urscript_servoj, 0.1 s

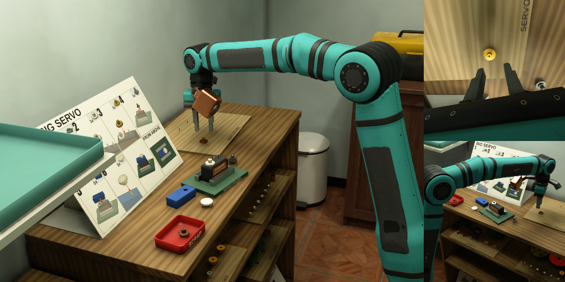R joints 34 13 88 0 79 -125, 663 -404 73, 0 1 -100, -100 -2 0, 34. Camera 333 997 688, 19 -89 -42, -98 -19 -4
servoj([0.5931, 0.2238, 1.5362, 0.0077, 1.3851, -2.1812])
rq_move(175)

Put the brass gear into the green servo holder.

servoj([0.6001, 0.2348, 1.5263, 0.0030, 1.3776, -2.2351])
